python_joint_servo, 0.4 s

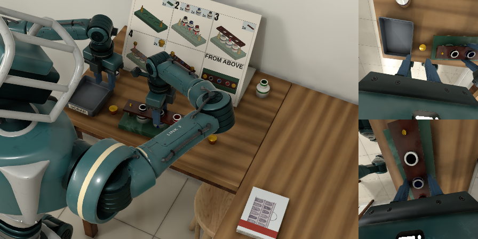R joints 92 20 -109 85 94 -72 -37, 490 -66 61, 0 0 -100, 98 20 0, 45. L joints 76 30 -75 99 79 -100 66, 457 107 132, 0 0 -100, 0 -100 0, 37. Torso joints 358. Base. Camera -505 -719 1412, 56 33 -76, 53 -85 2
right.servo_j([1.612, 0.345, -1.898, 1.484, 1.640, -1.260, -0.646])
right.gripper.move(0.045)
left.servo_j([1.329, 0.529, -1.301, 1.728, 1.387, -1.750, 1.157])
left.gripper.move(0.037)
torso.move(0.358)
base.move(0.000, 0.000, 0.000)

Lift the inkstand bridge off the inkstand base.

right.servo_j([1.623, 0.350, -1.890, 1.496, 1.646, -1.271, -0.641])
right.gripper.move(0.040)
left.servo_j([1.329, 0.529, -1.301, 1.729, 1.387, -1.751, 1.158])
